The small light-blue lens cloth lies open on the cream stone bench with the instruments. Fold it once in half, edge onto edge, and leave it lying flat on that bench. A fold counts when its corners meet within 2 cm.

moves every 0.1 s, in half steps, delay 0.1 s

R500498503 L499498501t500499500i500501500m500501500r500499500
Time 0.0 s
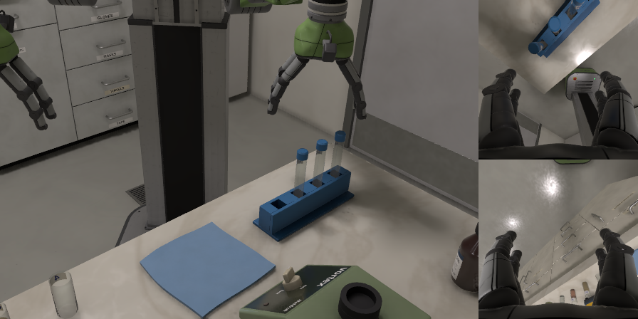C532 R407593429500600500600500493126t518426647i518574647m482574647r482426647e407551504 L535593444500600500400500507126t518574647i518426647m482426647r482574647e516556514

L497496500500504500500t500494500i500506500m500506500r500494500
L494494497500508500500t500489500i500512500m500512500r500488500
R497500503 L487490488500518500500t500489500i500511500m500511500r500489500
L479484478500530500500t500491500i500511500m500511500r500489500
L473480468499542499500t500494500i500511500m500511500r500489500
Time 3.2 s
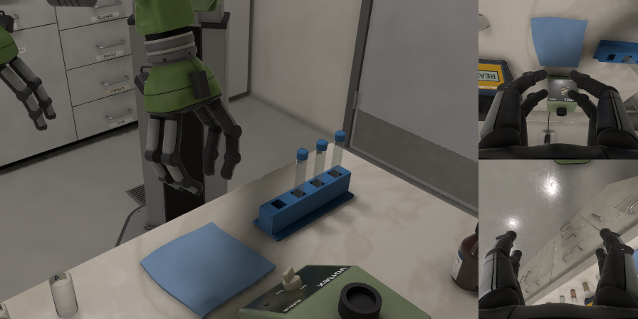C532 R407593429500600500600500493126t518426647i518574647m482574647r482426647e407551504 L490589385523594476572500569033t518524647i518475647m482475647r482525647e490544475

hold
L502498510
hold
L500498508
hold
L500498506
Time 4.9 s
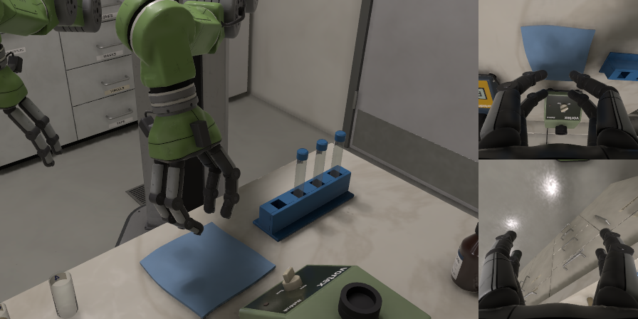C532 R407611429500600500600500493126t518426647i518574647m482574647r482426647e407569504 L490607386523595476572500569033t518524647i518475647m482475647r482525647e490563476

R500530503e500534494 L502532504e500532497
R500518503e500522494 L502516504e500520497
L500502506
hold
hold
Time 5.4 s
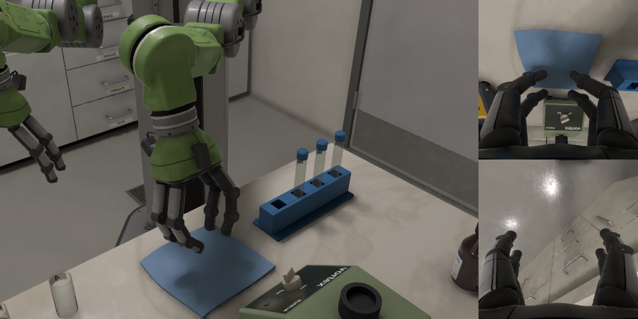C532 R406618429500600500600500493126t518426647i518574647m482574647r482426647e407576504 L490614385523594476572500569033t518524647i518475647m482475647r482525647e490571475

hold
hold
L499510501
L497522500
L499532501
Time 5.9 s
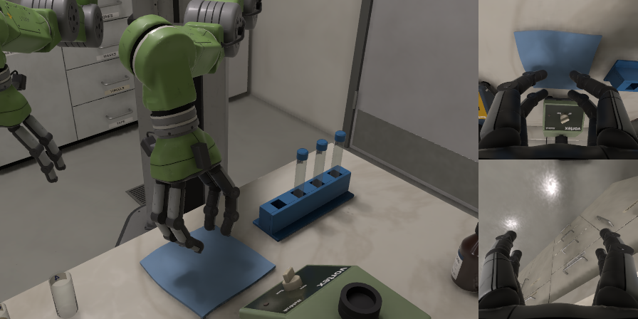C532 R406618429500600500600500493126t518426647i518574647m482574647r482426647e407576504 L490615385523595476572500569033t518524647i518475647m482475647r482525647e490570475

L499534501
L500532503
L500524503
L502518504500498500500
L500510506
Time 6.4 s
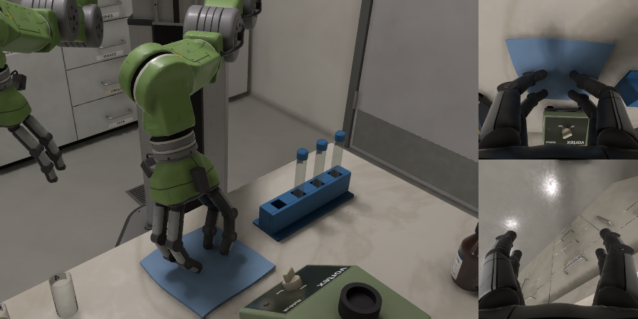C532 R406618429500600500600500493126t518426647i518574647m482574647r482426647e407576504 L489623385523595476572500569033t518524647i518475647m482475647r482525647e490573475

L500510506
Lt500501499
hold
hold
L501508511503500503500
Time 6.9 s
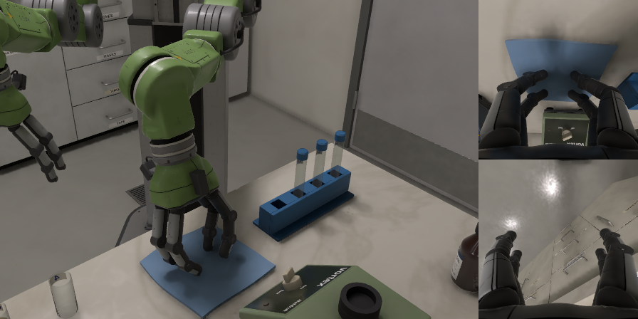C532 R406618429500600500600500493126t518426647i518574647m482574647r482426647e407576504 L489624385523594476572500570033t518525646i518476646m482475647r482525647e490572475

L501506517507500507500i500500501m500501500r500499500
L501508525512500511500t500497499i500506499m500507498r500493498
L502508534515500513500t500493498i500511497m500513496r500487496
L502508537518500516500t500492498i500513496m500513496r500487496
L502508537519500517500t500496500i500506499m500506499r500494499
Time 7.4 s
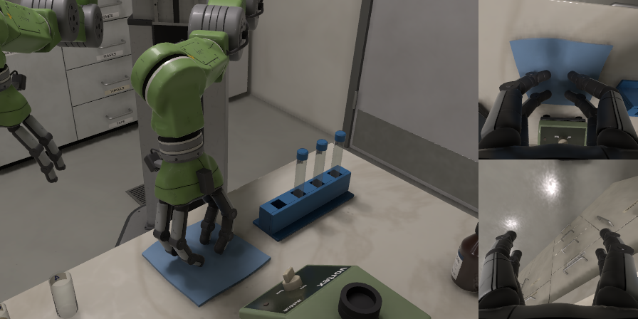C532 R406618429500600500600500493126t518426647i518574647m482574647r482426647e407576504 L489625389514598485572501570020t518520644i518483644m482484644r482516644e492572475

L501506535518500516500i500501501m500500501r500500501
L500504533516500515500t500502502i500498502m500498502r500502502
L499504528513500512500i500497502m500498502r500502502
L500504521509500508500m500498502r500502502
Lm500498501r500502501
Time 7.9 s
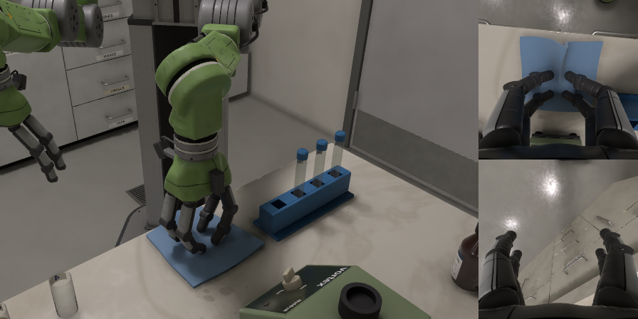C532 R407618429500600500600500493126t518426647i518574647m482574647r482426647e407576504 L488625396501600498572500570015t518517645i518485645m482486645r482514645e496569474

L502504510t500502501i500498501
Lr500503501
Lm500498501
Li500498501
Lt500503501i500496501m500496501r500505501
Lt500506501i500493501m500492501r500509501
Lt500508501i500491501m500490501r500511501
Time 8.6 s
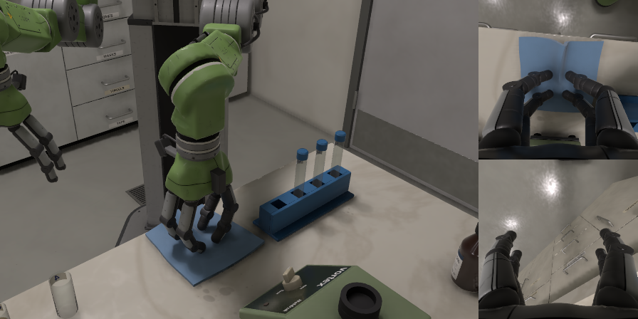C532 R406618429500600500600500493126t518426647i518574647m482574647r482426647e407576504 L488625397500600499572500570019t518518645i518483645m482484645r482515645e496568475

Lt501507501i500491501m500489501r500511501
Lt501506501i500492501m500489501r500510501
Lt501505501i500493501m500490502r500509502
Lt500504501m500492501r500507502
Lt500504501i500495501m500493501r500506502
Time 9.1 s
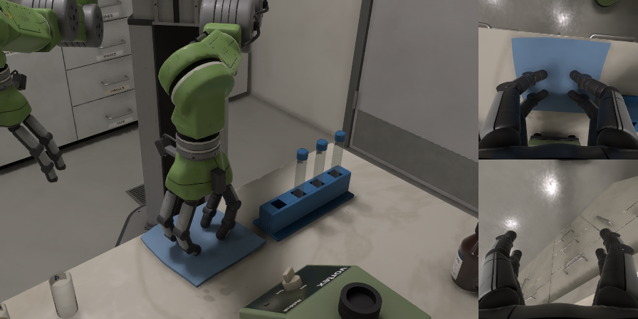C532 R406618429500600500600500493126t518426647i518574647m482574647r482426647e407576504 L488625397500600499572500570034t519525646i518475646m482475646r482525646e496568475

hold
Lm500495502r500506502
Lt500504502i500495502
hold
Lt500500501i500500501m500500501r500500501
Lt500495500i500505500m500505500r500495500
Lt500494500r500495500
Lt500494500i500506500m500506500r500494500
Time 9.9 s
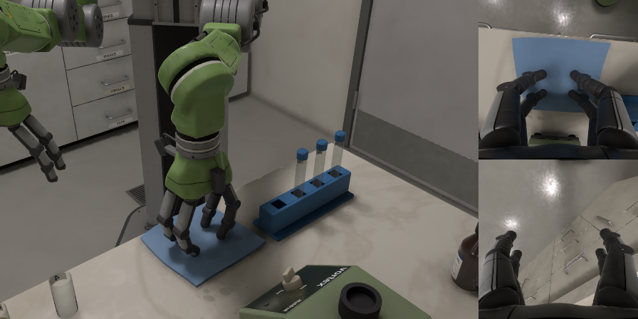C532 R406618429500600500600500493126t518426647i518574647m482574647r482426647e407576504 L488625397500600499572500570034t519525647i518474647m482474647r482525647e496568474

Lt500494500i500505500m500506500r500494500
Lt500494500i500505500m500505500r500494500
Lt500494500i500505500m500506500r500494500
Lt500494500i500505500m500505500r500494500
Lt500494500i500505500m500505500r500495500
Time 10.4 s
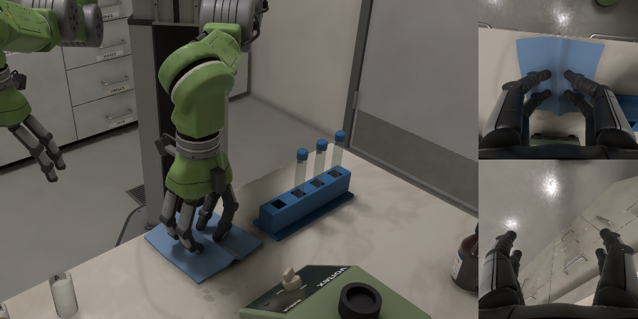C532 R406618429500600500600500493126t518426647i518574647m482574647r482426647e407576504 L488625397500600499572500570016t519515647i518482647m482482647r482517647e496568474

Lt500494500i500505500m500505500r500495500
Lt500494500i500505500m500505500r500495500
Lt500495500i500505500m500505500r500495500
Lt500494500i500505500m500505500r500495500
Lt500498499i500506500m500505500r500494500
